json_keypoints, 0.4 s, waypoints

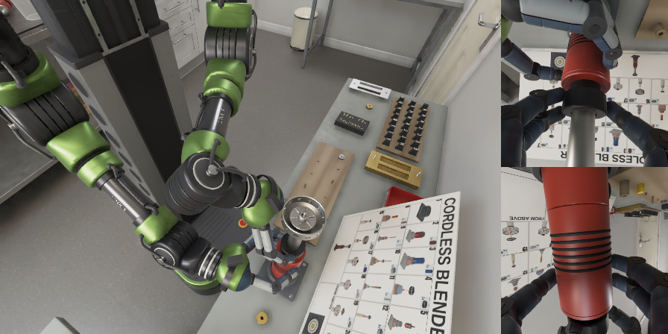R 472 -81 900, 58 80 -14, -81 59 -1, 53, tips 0 -36 145, 12 35 146, -12 34 146. L 473 -76 959, 65 5 -76, -7 100 0, 41, tips 0 30 145, 12 -29 146, -12 -28 146. Base. Camera 521 -265 1434, -38 47 -79, 78 63 0
{"right": {"points": [402.3, -176.9, 916.2, 501.9, -102.2, 900.0, 442.5, -59.2, 899.3], "thumb": [0.0, -35.8, 145.2], "index": [11.5, 34.6, 146.2], "middle": [-11.5, 34.5, 145.7]}, "left": {"points": [394.8, -82.1, 1050.5, 470.5, -46.2, 959.4, 474.7, -106.7, 959.2], "thumb": [0.0, 29.6, 145.0], "index": [11.5, -28.6, 146.3], "middle": [-11.5, -27.6, 146.1]}, "base": [0.0, 0.0, 0.000]}

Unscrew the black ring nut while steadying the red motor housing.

{"right": {"points": [400.4, -175.6, 915.5, 495.3, -98.3, 899.3, 448.7, -63.2, 898.8], "thumb": [0.0, -19.2, 141.8], "index": [11.5, 20.2, 143.6], "middle": [-11.5, 19.9, 143.6]}, "left": {"points": [395.2, -85.5, 1051.6, 469.5, -54.7, 959.6, 474.3, -99.9, 959.6], "thumb": [0.0, 14.0, 141.2], "index": [11.5, -16.4, 143.6], "middle": [-11.5, -16.1, 143.4]}, "base": [-0.1, 0.0, 0.000]}
